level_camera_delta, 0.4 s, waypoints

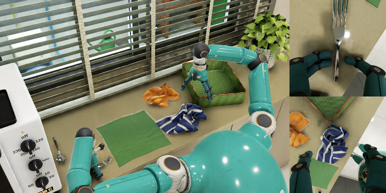R 242 884 1139, 0 100 -1, 82 -1 -57, 126, tips 0 -75 146, 12 74 147, -12 74 147. L -242 1055 793, 0 100 1, 73 1 -68, 28, tips 0 23 129, 12 -22 130, -12 -22 130. Base. Camera 1055, -1 62 78, 100 1 0

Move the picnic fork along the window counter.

R500500500500501500500 L500500500500499500491t500496500i500505500m500505500 B500500500
